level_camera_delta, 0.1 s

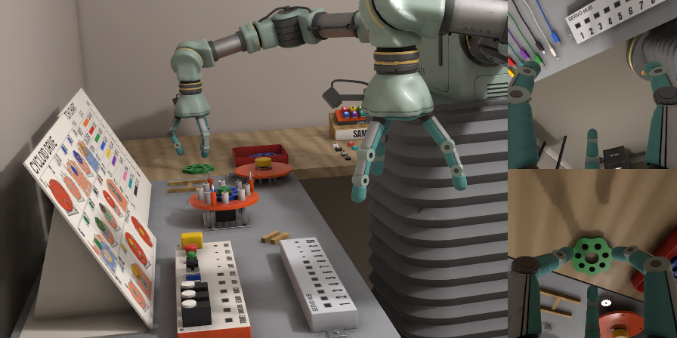R -180 438 2083, 0 100 0, 100 0 2, 68, tips 0 -38 147, 33 19 147, -44 26 147. L 183 285 1079, 0 100 0, -21 0 98, 142, tips 0 82 147, 71 -41 147, -71 -41 147. Base. Camera 494, -1 23 97, 100 6 0

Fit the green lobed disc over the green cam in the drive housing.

R500500500500500500503i500499500m495503500 L500500500500500500500 B500500500
